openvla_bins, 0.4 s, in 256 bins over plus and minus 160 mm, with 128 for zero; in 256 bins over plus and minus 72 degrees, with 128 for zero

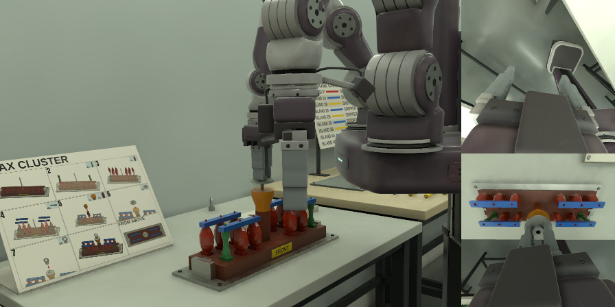R 77 50 1186, 3 99 13, 52 -12 84, 23. L 84 49 636, 2 99 13, 13 -13 98, 94. Base. Camera 1222, -3 -99 -12

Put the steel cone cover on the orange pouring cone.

129 133 129 128 128 128 36 128 128 128 128 128 128 255 128 128 128
